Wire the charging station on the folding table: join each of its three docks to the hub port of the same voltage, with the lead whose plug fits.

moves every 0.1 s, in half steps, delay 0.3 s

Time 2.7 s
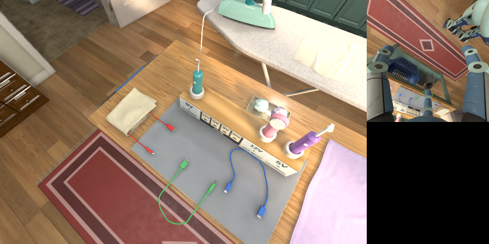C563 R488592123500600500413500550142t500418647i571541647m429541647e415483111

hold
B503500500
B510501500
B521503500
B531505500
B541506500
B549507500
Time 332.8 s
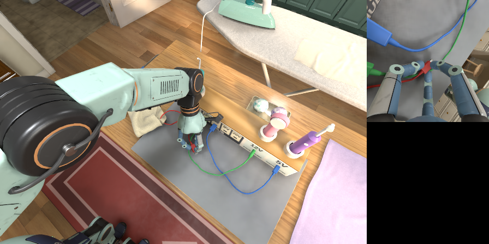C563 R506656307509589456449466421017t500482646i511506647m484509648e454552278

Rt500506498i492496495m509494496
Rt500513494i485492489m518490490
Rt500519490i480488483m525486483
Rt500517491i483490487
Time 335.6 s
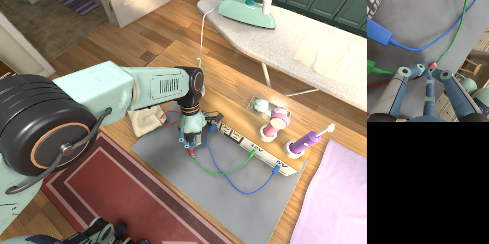C563 R506654307509589456449466421003t500492648i491498639m495510647e454551278

R500496500m492502499
Rm493502500
hold
hold
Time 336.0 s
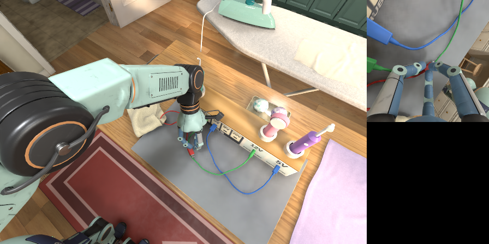C563 R506653307509589456449466421016t500483647i513508646m487510646e454550278

hold
Rm499500500
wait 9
R500500498
R497502494498500500500
R497504490496502503500
R497506490494502503500
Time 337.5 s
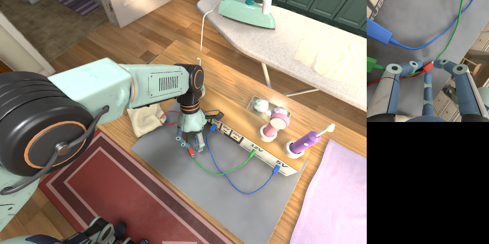C563 R506652307509589456449466421027t500479647i518511646m481511646e454550278

R497504492494502503500t500501500i499499500m501499500
R495504493t500501500i500499500
R495506491496500501500t500501500
R497506492496500501500t500499500
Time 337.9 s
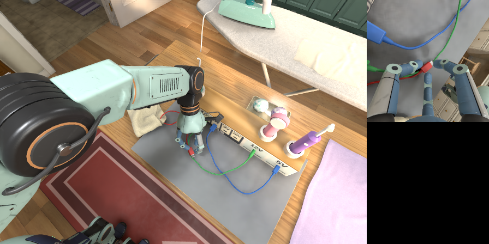C563 R505653305507588453448463423027t500479647i518511646m481511646e454551278

R497508496t500499500
R500508500m499500500
R500508500
R500506500
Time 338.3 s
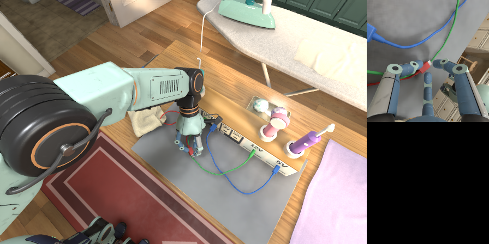C563 R504654303507587451448461424026t500479647i518510646m482510646e454552278

R500506500
hold
R500504500
hold
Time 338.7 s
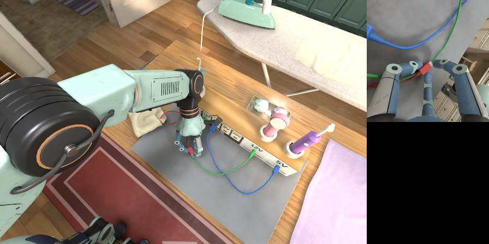C563 R504656303506587451448461424026t500479647i518510646m482510646e454553278

hold
Rt500504500i496498500m504498500
hold
Rt500504500i496498500m504498500
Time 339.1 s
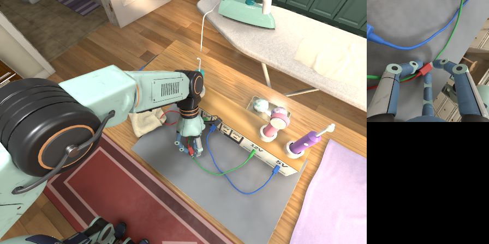C563 R504656303507587451448461424026t500479646i518510646m481510646e454554278

Rt500504500i496498500
Rt500501500i498499500m501499500
Rt500503498i496498498m506496497
Rt500506496i492496495m510493494
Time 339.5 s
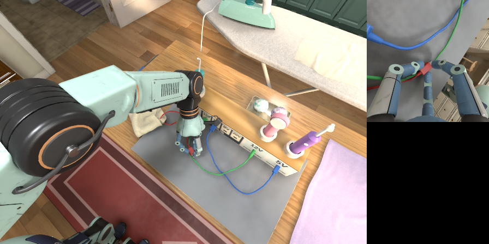C563 R504657303506587451448461424019t500483647i515508646m484509647e454554278

Rt500509496i490494494m513492493
Rm511492494
Ri496498498m509491495
Ri499500500m508489495
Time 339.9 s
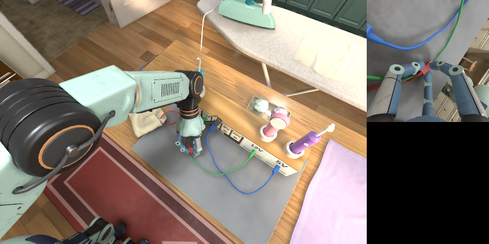C563 R504657303506587451448461424012t500484646i508505644m487510646e454554278

Rt500508496m508489494
hold
Rm508488494
hold
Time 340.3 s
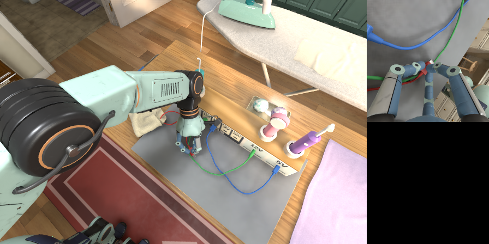C563 R504657303506587451448461424008t500485646i504502641m488510646e454554278

hold
Rm508487494
hold
hold
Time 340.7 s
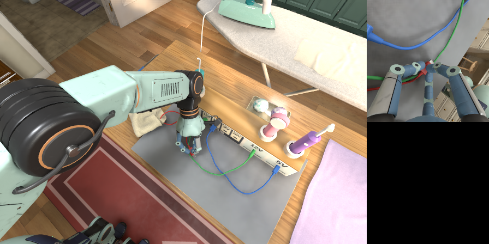C563 R504657303506587451448461424008t500485646i504502641m488510646e454554278

hold
R500496500i499499499m508488494
R500492498
R500488498
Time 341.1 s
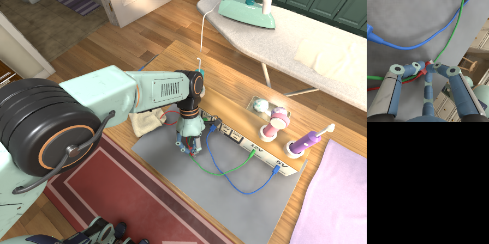C563 R504657303506587451448461424008t500484646i504502641m487509646e454554278

R498486498
R497484492
R498484484
R499488480500498498500
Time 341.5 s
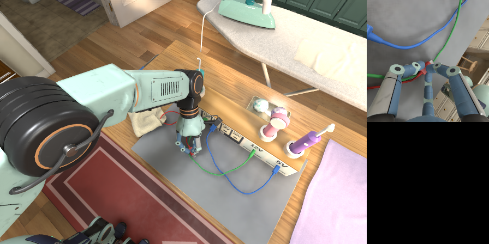C563 R504655303507587451448461424008t500484646i504502641m487509646e454551278

R497494478501496496500
R496498476501492492500
R494500473500492490500m507487494
R494502475502490490500
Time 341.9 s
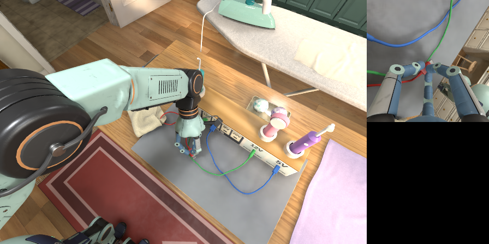C563 R503652300508587451449461423008t500484646i503502641m487509646e453545276

R494502475503490491500
R494502473501490492500
R496502474501492492500
R496502474502492490500
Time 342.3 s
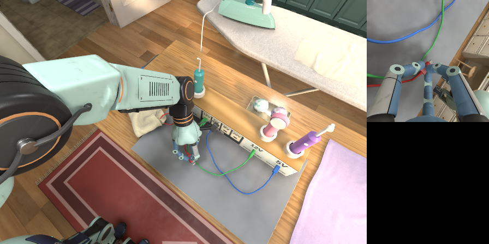C563 R503652294517587453451466419008t500484646i503502641m486508646e451537274

R496502474502490490500
R496502474503490491500
R496504476501492492500
R498502484
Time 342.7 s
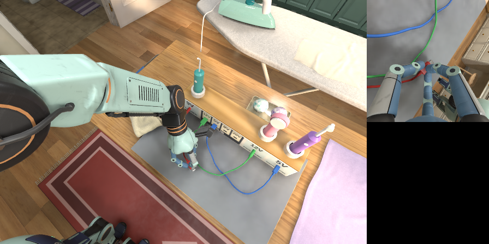C563 R502653288526586456455471416008t500484646i503502641m486508646e449532273

R497500494500498498500
R500500500
hold
hold
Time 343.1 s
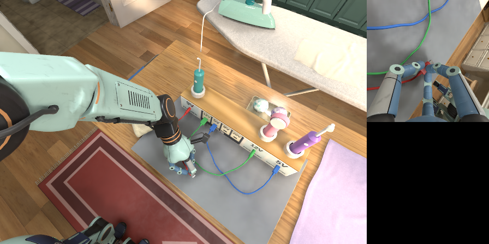C563 R501653284532585458458473414008t500484646i503502641m486508646e449529272

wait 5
R500504500498504498500
R500508502496506499500
R500512502495506497500
R500512502495508497500
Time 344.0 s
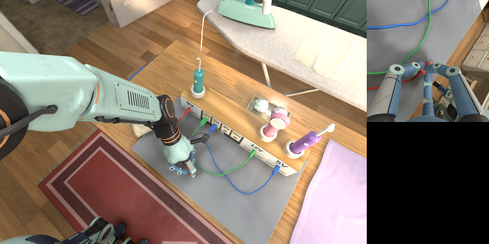C563 R501653284533585458457473414008t500484646i503502641m486508646e449530272

R500510500493508497500
R500508500
R498506500
R498506500
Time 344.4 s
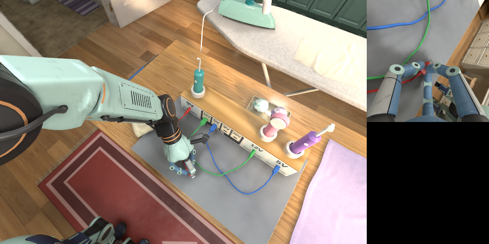C563 R501655285532582453452471417008t500484646i503502641m486508646e449534274

hold
R500504500
R500504500
R500504500
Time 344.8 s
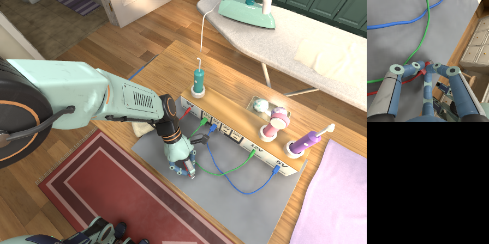C563 R501657285532581451451470418008t500484646i503502641m486508646e449536275

R500504500
R500500500
hold
hold
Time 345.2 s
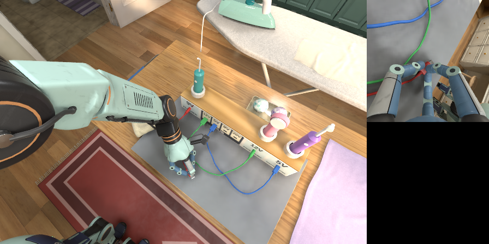C563 R501657285532581452451470418008t500484646i503502641m486508646e449536275

hold
hold
hold
Rt500505498m505493497
Rt500501500m501499500
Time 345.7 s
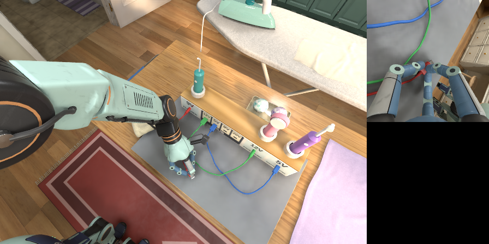C563 R501657285532581451451470418008t500484646i503502641m486508646e449536275

Rt500498500i502501500m499501500
Rt500497500i503502501m498501500
Ri503502500
hold
R500500502498500498500t500498500m498500500
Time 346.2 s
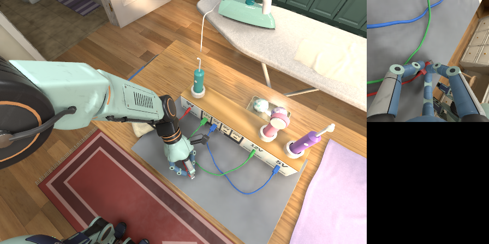C563 R501657285532581451451470418010t500483646i504502640m485510647e449536275

R499496504489500492500
R497494505482498487500t500497500m497500499
R497494505479498485500t500499500i505503502m499500499
R497492507479498485500t500499501i507504504m499501500
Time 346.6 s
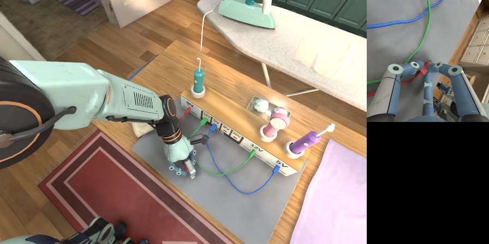C563 R501657285533580450451470419014t500481646i506504640m483510647e449537276

R497492505479500485500i509505505
R497494505482500489500t500499501i507504504
R498498502489498494500i505503502
Ri503502501
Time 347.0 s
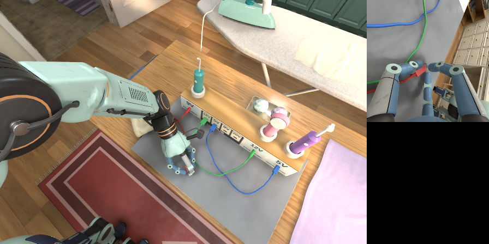C563 R501655286541568439448463423020t500479646i511506643m482510646e445543281

hold
R500500500i502501501
hold
hold
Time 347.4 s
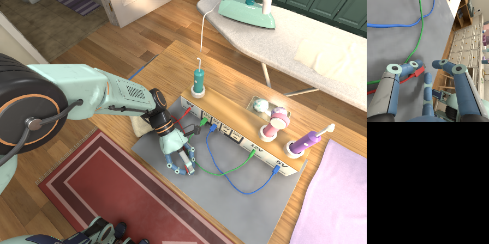C563 R501654286545562435447460425026t500479647i517510646m482511646e445546283

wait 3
R501500504500508500500
R499500506500514500500
R497500509500516500500
R498498510500516500500
R498500510500516500500
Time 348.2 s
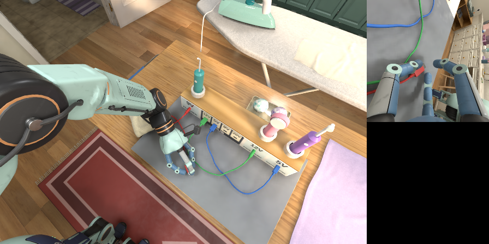C563 R500654286542562434444460427027t500479647i519511647m482511646e445548283

R499502508500514500500
R497502509500510500500
R497502509500508500500
R497500507
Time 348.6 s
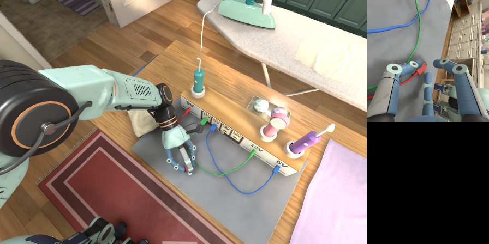C563 R500654288534562429436460434027t500479647i519511647m482511646e446552283

hold
R500500500
hold
hold
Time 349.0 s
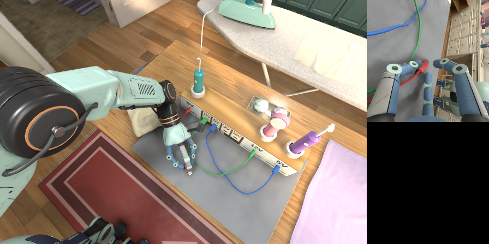C563 R499654290531562428433460437027t500479647i519511647m482511646e446554284

R500504500
R500508500
R500508500
hold
R500502500
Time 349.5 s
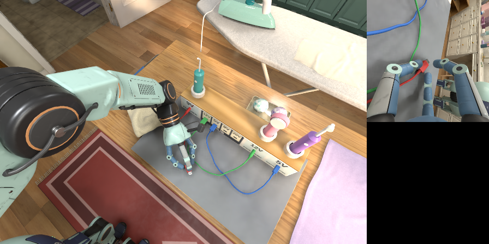C563 R499655290531562428433460437027t500479647i519511647m482511646e446554284

R500504500
R500504500
R500504500
hold
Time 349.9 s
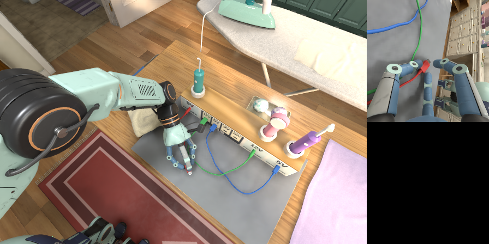C563 R499656290531562428433460437027t500479647i519511647m482511646e447555284

R500502500
R500502500
R500504500
hold
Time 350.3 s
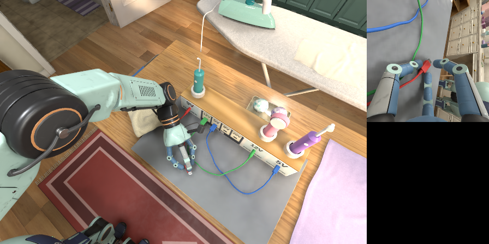C563 R499657290531562428433460437027t500479647i519511647m482511646e447556284

R500500500
hold
Rt500498500
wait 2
R500500500t500499501
Rt500499500i498499499m501499499
R500502500t500505498i491495496m508495497
R500504500t500511495i485491492m514492493
R500504500t500516493i480489488m520489489
R500504500t500513494i486492492m515490491
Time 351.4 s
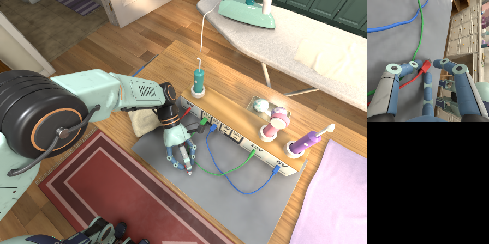C563 R499657290531562428433460437023t500479646i516509646m483510645e447556284

Rt500513495m512487492
Rt500512495i496498499m510486492
R502500498t500509496i499500501m507487494
Ri499500500m508486493
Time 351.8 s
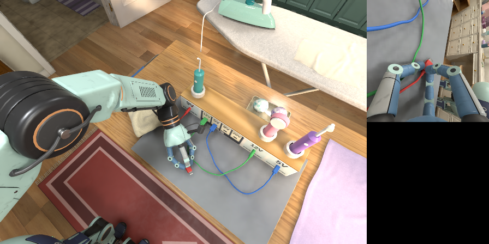C563 R499658290531562428433460437005t500484644i502501638m491510644e447556284

Rt500510495i498499499m509485492
Rt500509496i499500500m508486493
Rm508485493
Rm507485493
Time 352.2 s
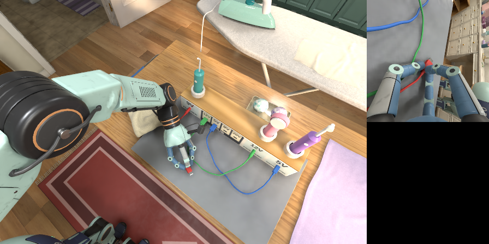C563 R499657290531562428433460437005t500484645i501501639m490510644e447556284

Rt500511494i498500499m509484491
Rt500513493i496498497m511482489
R500502500t500514492i494498496m513481488
hold
Rt500515492m513480487
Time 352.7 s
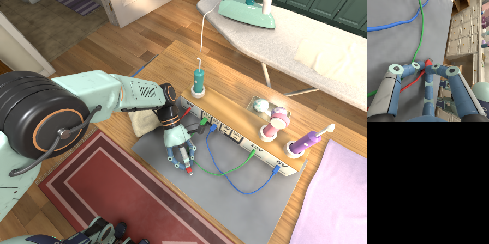C563 R499657290531562428433460437005t500484645i501501639m489509644e447556284

hold
hold
hold
Ri497499498m514479487
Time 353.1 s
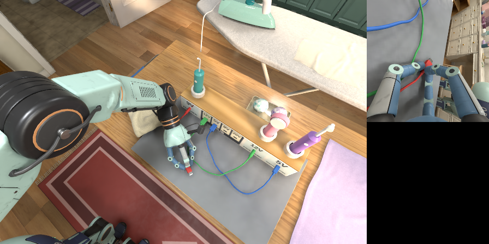C563 R499657290531562428433460437004t500484645i500500638m489509644e447556284

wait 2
R500498500t500517491i495498498m515478485
R502496500t500517490i495498497m516477484
R502492500t500518490i496499498
R500488500
R500484500
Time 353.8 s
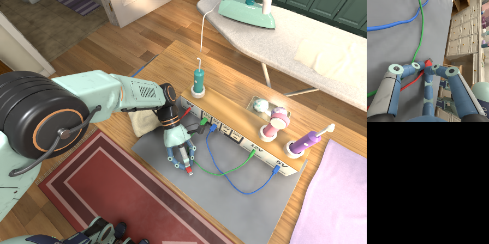C563 R499657290531562428433460437005t500484645i499500637m488508645e447556284

R500482500
R506480501i498500499m516478484
R517478504
R525480506500496500500
